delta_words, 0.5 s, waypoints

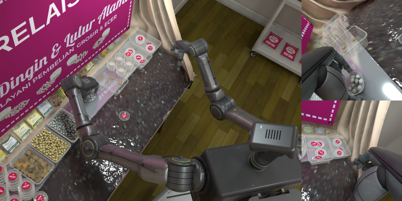R 356 1364 1138, -8 100 -3, -18 2 98, 114, tips 18 -13 147, 25 124 148, 5 125 149, -15 125 145, -33 123 122. L -88 1532 958, 0 100 -1, -60 0 -80, 40, tips 18 -16 148, 18 -96 149, 8 -52 88, -12 -48 79, -26 -46 71. Camera 2327, 13 84 53, 99 -16 0

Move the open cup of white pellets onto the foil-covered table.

R left 1 tipaway 0 L right 0 tipleft 1 close 8t500494500i500507500m500500500r500500500l501500499
